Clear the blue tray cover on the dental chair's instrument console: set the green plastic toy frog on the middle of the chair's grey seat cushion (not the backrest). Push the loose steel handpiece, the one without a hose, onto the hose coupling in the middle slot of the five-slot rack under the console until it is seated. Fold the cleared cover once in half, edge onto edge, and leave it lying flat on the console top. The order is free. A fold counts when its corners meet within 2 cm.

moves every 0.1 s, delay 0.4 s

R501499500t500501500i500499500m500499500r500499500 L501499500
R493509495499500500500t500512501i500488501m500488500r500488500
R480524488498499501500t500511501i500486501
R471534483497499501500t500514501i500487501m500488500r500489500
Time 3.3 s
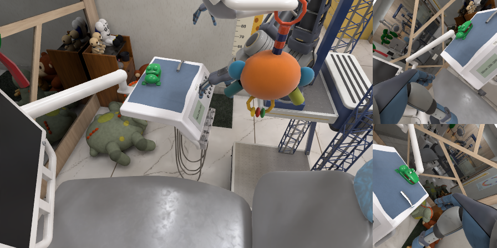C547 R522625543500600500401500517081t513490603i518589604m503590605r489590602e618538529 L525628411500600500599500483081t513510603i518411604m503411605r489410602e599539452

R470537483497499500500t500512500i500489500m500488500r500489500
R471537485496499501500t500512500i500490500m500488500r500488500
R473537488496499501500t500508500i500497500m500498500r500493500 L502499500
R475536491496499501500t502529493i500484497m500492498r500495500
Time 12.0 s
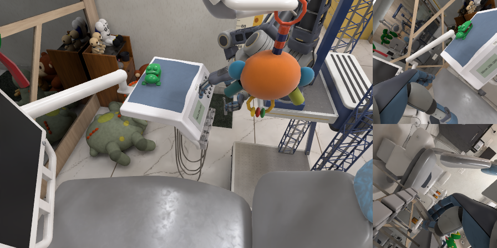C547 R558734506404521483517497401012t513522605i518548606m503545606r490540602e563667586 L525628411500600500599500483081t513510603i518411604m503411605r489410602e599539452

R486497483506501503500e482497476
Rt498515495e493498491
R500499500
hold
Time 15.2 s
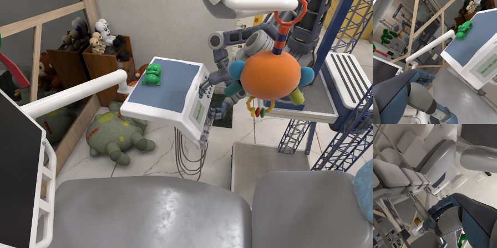C547 R533733491401514491512519402012t513522604i518547605m503545606r490540602e546660567 L525628411500600500599500483081t513510603i518411604m503411605r489410602e599539452

R501503500
hold
hold
hold
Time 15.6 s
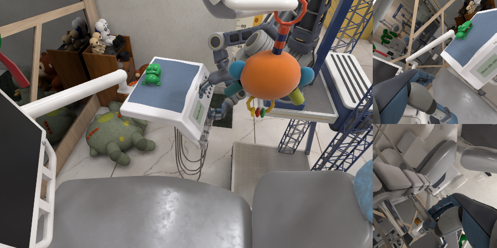C547 R533735491401514491512519402012t513522604i518547605m503545606r490540602e546661567 L525628411500600500599500483081t513510603i518411604m503411605r489410602e599539452

R501503500t501529489i499484493m501491496r500496498
R501507500t505545473i498474485m501485492r501493496
R501506500t509552459i497468478m501481488r502491495
R501504500r502494496
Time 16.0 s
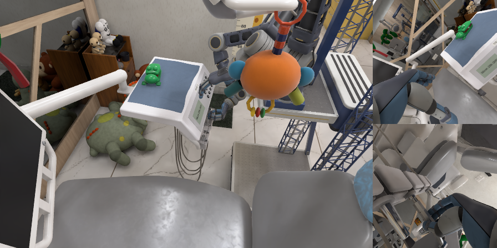C547 R533736491401514491512519402012t513522604i518547605m503545606r490540602e546662566 L525628411500600500599500483081t513510603i518411604m503411605r489410602e599539452

R501504500t509552458i496466477m501479487r502491495
R501506500r501491495
R502508500501500499500
R502510501
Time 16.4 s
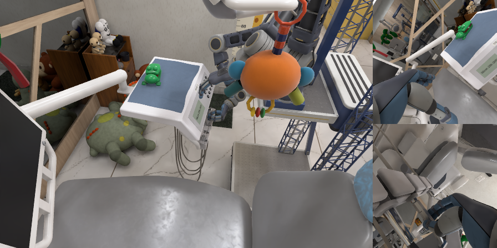C547 R533738491401514491511519402010t513523604i518547605m504545606r490540602e547663566 L525628411500600500599500483081t513510603i518411604m503411605r489410602e599539452

R502511501t511553457i497467476r500494496
R501512501
R501512502
R501512502
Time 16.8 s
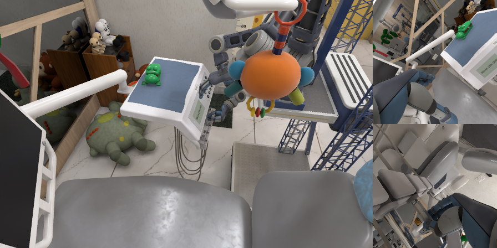C547 R533739491401513491511519402010t512521604i518545605m503543606r491538601e547664565 L525628411500600500599500483081t513510603i518411604m503411605r489410602e599539452

hold
hold
R501508502
R501504502
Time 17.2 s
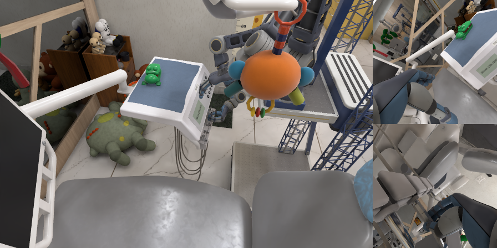C547 R533739491401512491511518402010t510520604i517544605m503542605r491537600e547665565 L525628411500600500599500483081t513510603i518411604m503411605r489410602e599539452

R500501502
R500498501
R499496501
R499494501
Rt510554458i497470478m502480486
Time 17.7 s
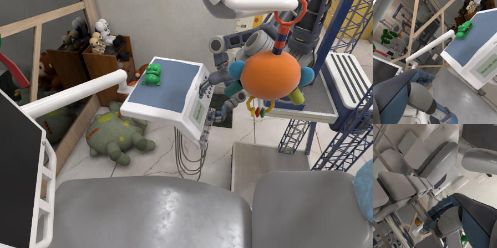C547 R533739491401514491512519402010t511520604i517543604m503542605r491537600e547665565 L525628411500600500599500483081t513510603i518411604m503411605r489410602e599539452

hold
Rt508541464i497471479m501488491r500499499
Rt509535469m501492494
Rt509528474i497474482m500497498
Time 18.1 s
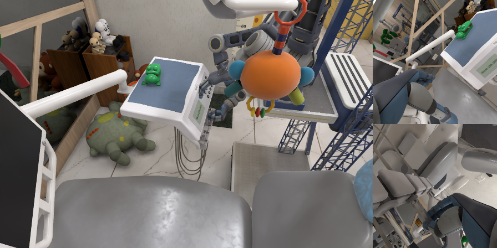C547 R533738491401515491512519403008t513522604i518543604m503542606r491537600e546663565 L525628411500600500599500483081t513510603i518411604m503411605r489410602e599539452

Rt509528474r500500501
Rt509528473i497476482m500496498
Ri497475481
Ri497475480
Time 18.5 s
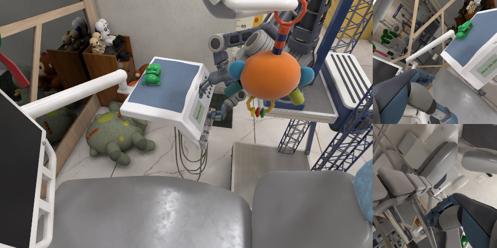C547 R533737491401514491512519403000t512547595i517534601m505529597r491534598e546663565 L525628411500600500599500483081t513510603i518411604m503411605r489410602e599539452

Rt507524480i498478483m500498499r500501500
Rt505519486i499482486m499500500r500502501
Rt504514492i500487489m499502501r499503501
Rt502508497i501491492m498505502r499503501
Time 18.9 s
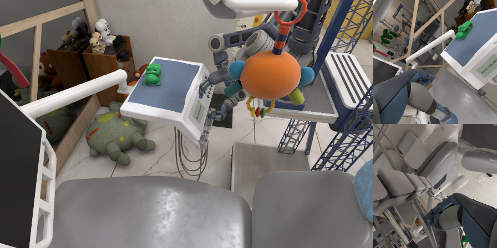C547 R533737491401514491512519403000t512548596i517535602m504530598r491534599e546663565 L525628411500600500599500483081t513510603i518411604m503411605r489410602e599539452

Rt500502501i501496495m499508503r499503501
Rt499496504i503501500m498510505r499503502
Rt500488506i505503502m497511505r500503502
Rt499483507i505504503m496512505r500503502
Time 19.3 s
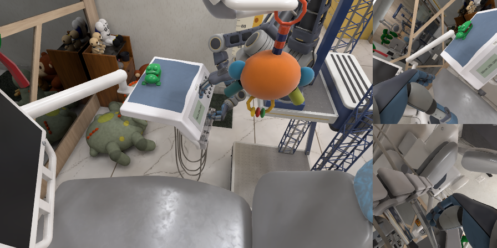C547 R533737491401514491512519403000t512546597i517534600m503530598r491536599e546663565 L525628411500600500599500483081t513510603i518411604m503411605r489410602e599539452

hold
Ri501503502m498507503
hold
hold
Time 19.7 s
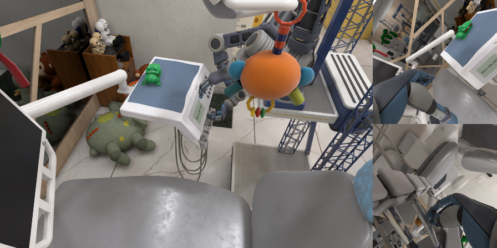C547 R533737491401514491512519403000t512547599i520538601m503536600r490540601e546663565 L525628411500600500599500483081t513510603i518411604m503411605r489410602e599539452

hold
hold
Ri501502500
hold
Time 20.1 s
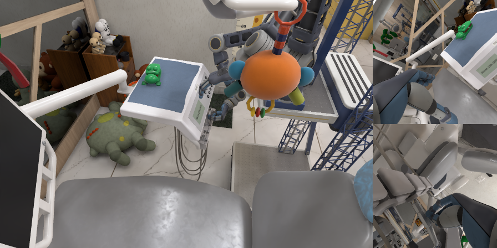C547 R533737491401514491512519403000t512543601i520539603m502541601r490542602e546663565 L525628411500600500599500483081t513510603i518411604m503411605r489410602e599539452

hold
Ri501502501
hold
hold
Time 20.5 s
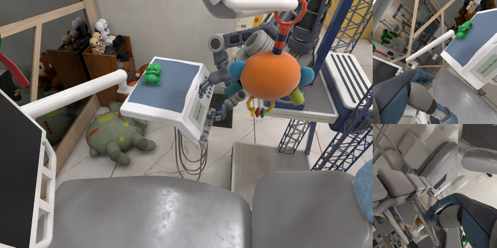C547 R533738491401514491512519403000t512543601i521540603m502541601r490542602e546663565 L525628411500600500599500483081t513510603i518411604m503411605r489410602e599539452

hold
hold
Rt500505497i499495498m500498499r500499499
Rt504527482i497483491m501492495r501496497
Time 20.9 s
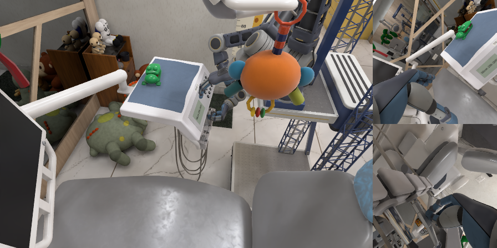C547 R533737491401514491512519403000t511541602i521540603m502541601r490542602e546663565 L525628411500600500599500483081t513510603i518411604m503411605r489410602e599539452

Rt509540462i495474484m501486491r501493496
Rt509535465i497476484m501486491
Rt506523480i501482487m501488493r500498499
Rt498483511i504512504m496504501r499506503
